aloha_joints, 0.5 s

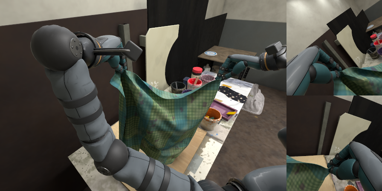R joints 135 34 -85 99 -83 64 -112, 427 30 530, 16 48 -86, 93 22 29, 0, tips 15 41 125, 24 47 125, 5 48 125, -10 43 56, -22 42 51. L joints 135 64 -42 68 83 -111 -3, 342 401 632, 50 -14 -85, -84 18 -52, 0, tips 16 -41 125, 25 -48 125, 8 -50 126, -10 -43 56, -22 -42 51. Torso joints 649. Camera -48 347 803, 81 -2 -58, -5 -100 -3
[2.352, 1.114, -0.730, 1.179, 1.442, -1.936, -0.056, 0.00, 0.016, -0.041, 0.125, 0.025, -0.048, 0.125, 0.008, -0.050, 0.126, -0.010, -0.043, 0.056, -0.022, -0.042, 0.051, 2.350, 0.599, -1.477, 1.721, -1.444, 1.119, -1.949, 0.00, 0.015, 0.041, 0.125, 0.024, 0.047, 0.125, 0.005, 0.048, 0.125, -0.010, 0.043, 0.056, -0.022, 0.042, 0.051, 0.649]

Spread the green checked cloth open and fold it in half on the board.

[2.390, 1.202, -0.775, 1.165, 1.275, -1.975, -0.149, 0.00, 0.017, -0.062, 0.117, 0.022, -0.040, 0.122, 0.005, -0.041, 0.121, -0.010, -0.043, 0.056, -0.021, -0.041, 0.051, 2.600, 0.397, -1.484, 1.536, -1.448, 1.365, -2.079, 0.00, 0.017, 0.060, 0.117, 0.021, 0.039, 0.121, 0.005, 0.040, 0.121, -0.010, 0.043, 0.056, -0.021, 0.041, 0.051, 0.649]
